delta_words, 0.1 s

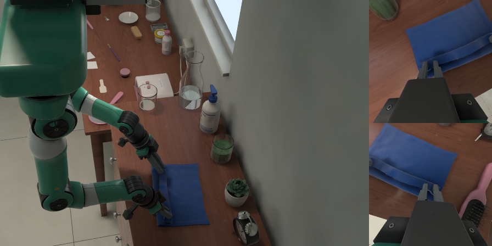R 35 1431 900, 43 88 22, 45 0 -89, 15. L 7 1432 1089, 48 87 -9, -19 0 -98, 15. Base. Camera 2420, 5 74 68, 100 -7 0

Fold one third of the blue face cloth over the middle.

R right 1 down 2 near 1 tipaway 0 open 9 L right 1 down 1 away 1 tipaway 0 open 9 B500500500
